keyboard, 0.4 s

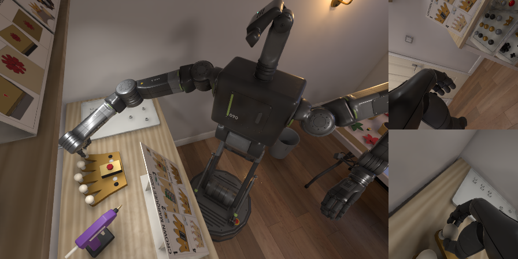R -509 833 553, 0 100 0, -43 0 90, 27, tips 15 25 124, 24 66 125, 6 67 125, -10 41 58, -21 40 52. L 566 734 258, 4 89 -45, 94 11 32, 60, tips 15 -9 124, 21 -84 125, 4 -84 125, -12 -85 122, -27 -84 111. Base. Camera 896, 4 75 66, 100 -5 0

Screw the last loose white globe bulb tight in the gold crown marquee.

R> e2 x14 ring 0 1 -1 little 0 1 -1
